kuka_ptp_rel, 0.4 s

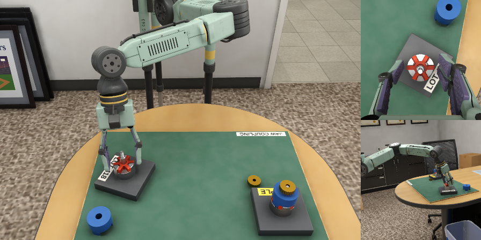R joints -39 104 93 96 -84 -80 106, 831 -66 85, 35 9 -93, 25 -97 0, 65. Torso joints 560. Base. Camera 1368 136 674, -76 -8 -64, -9 100 -1

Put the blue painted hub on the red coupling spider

PTP_REL {A1 5.07, A2 -2.01, A3 -0.06, A4 -12.54, A5 -0.93, A6 2.98, A7 17.24}
GRIP(73.6)
